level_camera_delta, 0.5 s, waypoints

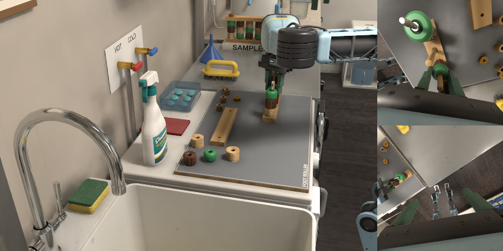R 472 336 1513, 0 100 0, 60 0 80, 110. L 276 573 1292, 0 100 0, -67 0 74, 36. Base. Camera 1509, -2 48 88, 100 3 0

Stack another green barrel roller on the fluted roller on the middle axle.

R500500500 L500502500500500500514 B500500500
